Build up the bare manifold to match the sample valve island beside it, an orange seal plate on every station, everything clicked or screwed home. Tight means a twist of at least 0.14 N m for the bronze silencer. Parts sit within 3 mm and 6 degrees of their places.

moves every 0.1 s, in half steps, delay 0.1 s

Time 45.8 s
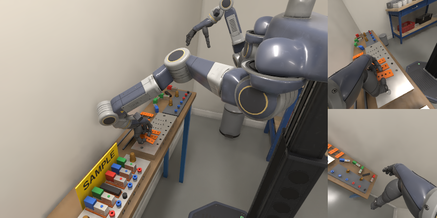C533 R551569521500600500407500536096t515488623i521606624m504606625r487607622l472604602e613585510 L488643409533594492458507410011t516472607i518437608m507456564r490458557l478459552e519561406

hold
L501502497e490496494
L499504498500498500500e493498495
L501504497
L501504497
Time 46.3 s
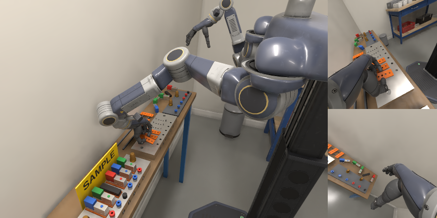C533 R551569521500600500407500536096t515488623i521606624m504606625r487607622l472604602e613585510 L488644409533594492459507409011t516472607i518437608m507456564r490458557l478459552e518560406

L501504497
L501504497500498500500
L501504497
hold
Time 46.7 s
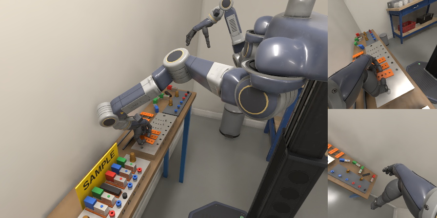C533 R551569521500600500407500536096t515488623i521606624m504606625r487607622l472604602e613585510 L488645409533594492460506409011t516472607i518437608m507456564r490458557l478459552e518561406

L501500497t500498498
hold
hold
L501500495t500499499i501503499
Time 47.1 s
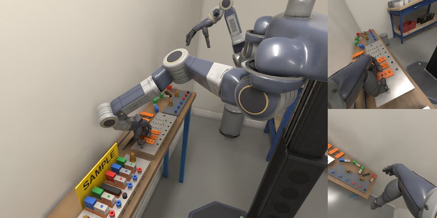C533 R551570521500600500407500536096t515488623i521606624m504606625r487607622l472604602e613585510 L488645409533594492460506409011t516472607i518437608m507456564r490458557l478459552e518561406

Lt499500500i500501500
Lt500502500i500498500
L501500495t499503501i499497500
Lt499505500i499496500
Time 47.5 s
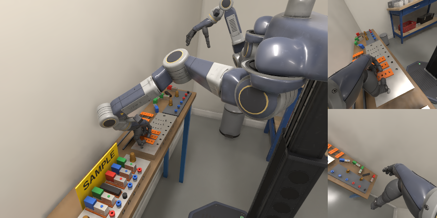C533 R551570521500600500407500536096t515488623i521606624m504606625r487607622l472604602e613585510 L488645408533594492460506409012t516473607i518437608m507456564r490458557l478459552e518561405

Lt500503500i499494500m500501503r500500502l500500502
L501500497t501501499m500500506r500500504l500500503
Li500497499m500500506l500501503
Lm500500506r499500503l500500503
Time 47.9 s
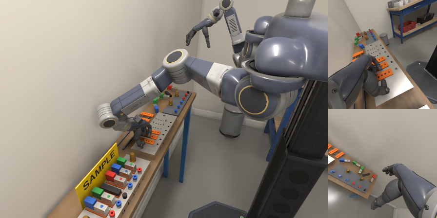C533 R551569521500600500407500536096t515488623i521606624m504606625r487607622l472604602e613585510 L488646408533594492460506409018t516477607i517430608m507456568r490458560l478459554e518561405

Lt501500500m500500504r500502504l500500502
L502496499m500500503r500502504l500500502
L501480502501500502500
L497466511503498505500r500500502
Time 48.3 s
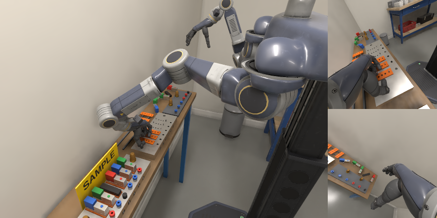C533 R551570521500600500407500536096t515488623i521606624m504606625r487607622l472604602e613585510 L488645408533594492460507409018t517476606i517430607m507456573r490460565l478460557e519560406

L487472542507496512500r500500501l501500501
L479488572510492522500e518476515
L473494587510490526500
L470496589511488528500l500501501
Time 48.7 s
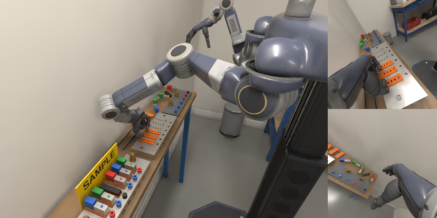C533 R551570521500600500407500536096t515488623i521606624m504606625r487607622l472604602e613585510 L482641423519598499464507407019t517477606i517430607m507456574r490460566l479460558e523555409

L468500590512488530500
L471504586511490528500
L480516569508492523500e515506510
L486526547507494517500e508512502
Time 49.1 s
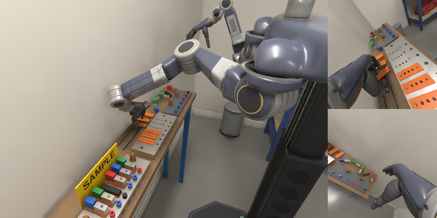C533 R551569521500600500407500536096t515488623i521606624m504606625r487607622l472604602e613585510 L476641440502600507469507405019t517477606i517430607m507456574r490460566l478461559e529555412

L494528522503496510500
L500526504
L501516497
hold
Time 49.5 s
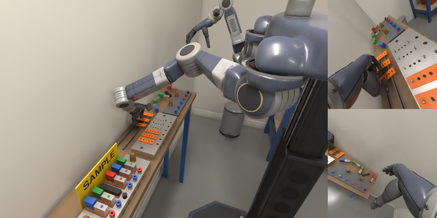C533 R551570521500600500407500536096t515488623i521606624m504606625r487607622l472604602e613585510 L474647445496600508471507405019t517477606i517430607m507456574r490460566l478461559e529559412

hold
hold
L503512498
L503524501
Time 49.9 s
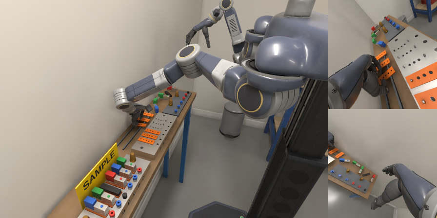C533 R551569521500600500407500536096t515488623i521606624m504606625r487607622l472604602e613585510 L474648445496600509471507405019t517477606i517430607m507456574r490460566l478461559e529559412

L502524499
L502518499
L502510499
hold
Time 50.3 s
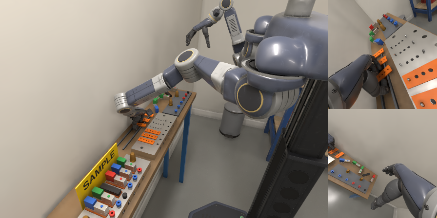C533 R551569521500600500407500536096t515488623i521606624m504606625r487607622l472604602e613585510 L474653445496600509471507405019t517477606i517430607m507456574r490460566l478461559e528563411

hold
Lt500496500i500504500
Lt500495500i500505500
Lt501495500
Li501505500
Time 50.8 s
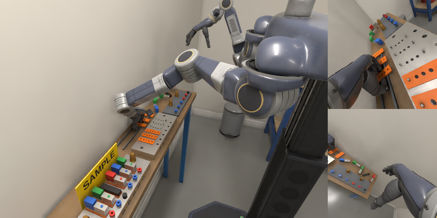C533 R551570521500600500407500536096t515488623i521606624m504606625r487607622l472604602e613585510 L474653445496600509471507405012t517472607i517434608m507456574r490460566l478461559e528563411

Li501505500
Lt499503500i500501500
Lt499500499i500501499m500500499r500500499l501500499
Lt500498498i500502498m500500497r500500497l501500497
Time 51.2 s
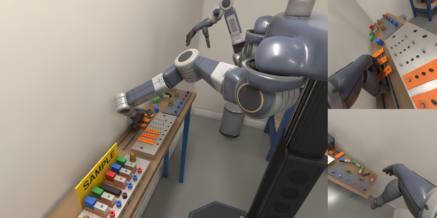C533 R551569521500600500407500536096t515488623i521606624m504606625r487607622l472604602e613585510 L474653445496600509471507405012t517473607i518436608m507456574r490460566l479461559e529562412

Lt501496499i501504499
Lm500500497r500500497
Lm500500497r500500497l500500498
Lt500497499i500504499m500500497l500500498
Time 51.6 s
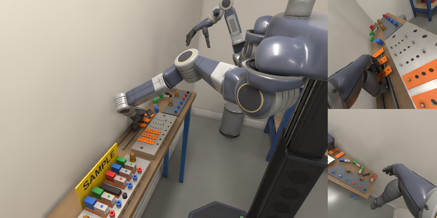C533 R551569521500600500407500536096t515488623i521606624m504606625r487607622l472604602e613585510 L474653445496600509471507405010t518471606i518437608m507456570r490460562l479461556e528562411

Lm500500497r500500497l500499498
L501498497m500500497l500499498
L502480499
L505462497m500499498r500499498l500499498e508472507
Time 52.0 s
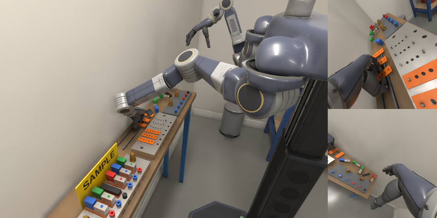C533 R551570521500600500407500536096t515488623i521606624m504606625r487607622l472604602e613585510 L474650446495600509471507405009t518470606i518437608m507456566r490460559l479459553e529561412

L523450487499502498500e520456511
L542448473494504494500
L560460464491506492500i501505497r499499499
L571478455488508491500
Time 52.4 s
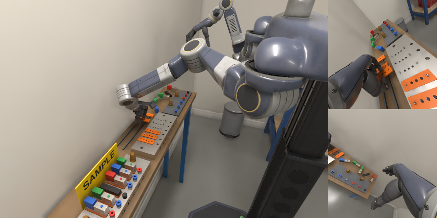C533 R551569521500600500407500536096t515488623i521606624m504606625r487607622l472604602e613585510 L485641439500600504468504405009t518470606i518437608m507455565r490459558l478459552e536553415

L566490458491508492500e536482511
L556500466492506493500e525486507
L537508476494504494500
L519510485495502496500
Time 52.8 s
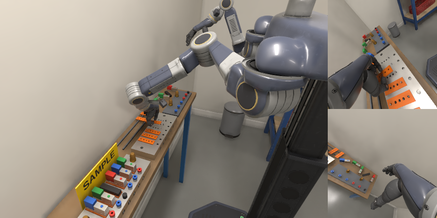C533 R551570521500600500407500536096t515488623i521606624m504606625r487607622l472604602e613585510 L495641433504600499464501407010t518470606i518437608m507455565r490458557l478459552e543550417

L507506492
hold
L502500496
hold
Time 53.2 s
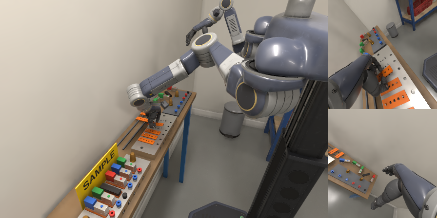C533 R551569521500600500407500536096t515488623i521606624m504606625r487607622l472604602e613585510 L496642433505600498464500407010t518470606i518437608m507455565r490458557l478459552e543550417

hold
L501500497507504501500
L501502497513508502500
L500504496515508503500t498499499r500499500
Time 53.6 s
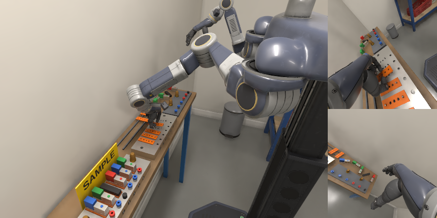C533 R551570521500600500407500536096t515488623i521606624m504606625r487607622l472604602e613585510 L496642433504600502461504408010t518470606i518437608m507455565r490458557l478459552e542551417

L500504496515508503500
L501504495515510503500
L502502496514510501500
L502500496509506500500
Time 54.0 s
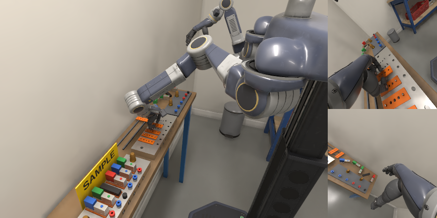C533 R551569521500600500407500536096t515488623i521606624m504606625r487607622l472604602e613585510 L496643433503599513455514412010t517471606i518437608m507455565r490458557l478459552e538553416

L501500497
hold
hold
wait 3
L501498497500496500500
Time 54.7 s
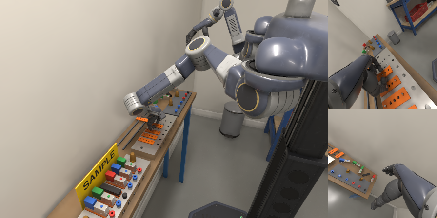C533 R551570521500600500407500536096t515488623i521606624m504606625r487607622l472604602e613585510 L496643433504599515454515412010t517471606i518437608m507455565r490458557l478459552e538553416

L502500496500492500500
L503504498500494500500
L502508496e504516502
L501508497e506518503
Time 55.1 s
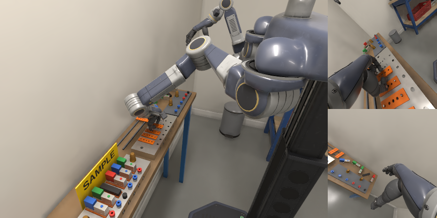C533 R551569521500600500407500536096t515488623i521606624m504606625r487607622l472604602e613585510 L496644433503599515458515411010t517471606i518437608m507455565r490458557l478459552e539554416

L501506497e505518501
hold
hold
hold
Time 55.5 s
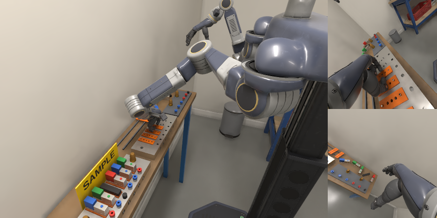C533 R551569521500600500407500536096t515488623i521606624m504606625r487607622l472604602e613585510 L496645433503599515458515411010t517471606i518437608m507455565r490458557l478459552e539556416

L503502498t500499500i501503499
L503504498t501500500i500501500
Lt500502500i500498500
L501502497t499504501i499497500
